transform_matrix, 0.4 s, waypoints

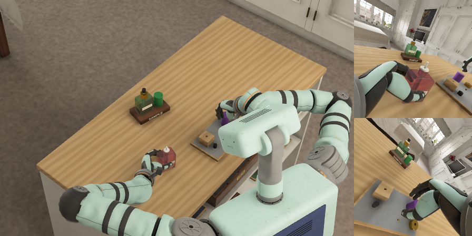R 502 -204 90, 2 1 -100, 100 1 2, 35, tips 12 15 104, 18 63 105, 3 64 105. L 503 34 39, 1 -92 -40, -100 -1 0, 34, tips 13 -15 104, 18 -62 105, 4 -63 105. Base. Camera -473 699 1544, 55 -39 -74, -55 -83 4
right matrix: -0.015 1.000 0.022 0.502 1.000 0.014 0.008 -0.204 0.008 0.022 -1.000 0.090; gripper: 0.035; thumb: 0.012 0.015 0.104; index: 0.018 0.063 0.105; middle: 0.003 0.064 0.105
left matrix: 0.001 -1.000 0.008 0.503 -0.403 -0.008 -0.915 0.034 0.915 -0.002 -0.403 0.039; gripper: 0.034; thumb: 0.013 -0.015 0.104; index: 0.018 -0.062 0.105; middle: 0.004 -0.063 0.105
base: 0.000 0.000 0.000

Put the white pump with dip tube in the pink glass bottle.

right matrix: 0.155 0.988 0.007 0.504 0.988 -0.155 0.006 -0.277 0.007 0.006 -1.000 0.067; thumb: 0.013 0.015 0.104
left matrix: 0.002 -1.000 0.008 0.503 -0.403 -0.008 -0.915 0.034 0.915 -0.002 -0.403 0.039; gripper: 0.020; thumb: 0.013 -0.038 0.098; index: 0.017 -0.047 0.102; middle: 0.004 -0.054 0.103
